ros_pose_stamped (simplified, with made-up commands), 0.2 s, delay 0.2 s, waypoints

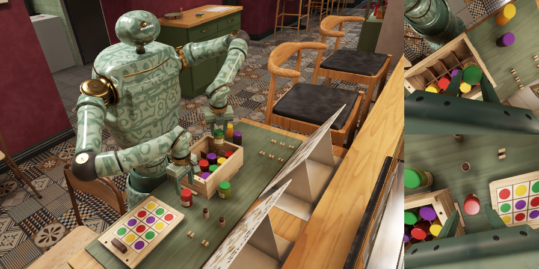R 463 -207 102, 0 0 -100, 0 -100 0, 58. L 424 65 177, -13 14 -98, 71 71 1, 41. Base. Camera 1014 -724 813, -55 63 -55, 78 62 -7
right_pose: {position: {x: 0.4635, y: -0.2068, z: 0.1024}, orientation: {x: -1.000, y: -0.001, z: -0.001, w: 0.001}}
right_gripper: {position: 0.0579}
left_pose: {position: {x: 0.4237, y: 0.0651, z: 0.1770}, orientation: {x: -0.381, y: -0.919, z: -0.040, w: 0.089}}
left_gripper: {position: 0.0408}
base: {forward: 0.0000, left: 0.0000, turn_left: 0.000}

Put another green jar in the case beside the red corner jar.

right_pose: {position: {x: 0.4630, y: -0.2071, z: 0.1027}, orientation: {x: -1.000, y: 0.002, z: 0.000, w: 0.001}}
left_pose: {position: {x: 0.4237, y: 0.0651, z: 0.1570}, orientation: {x: -0.387, y: -0.917, z: -0.041, w: 0.091}}
left_gripper: {position: 0.0308}
base: {forward: 0.0001, left: 0.0002, turn_left: -0.001}
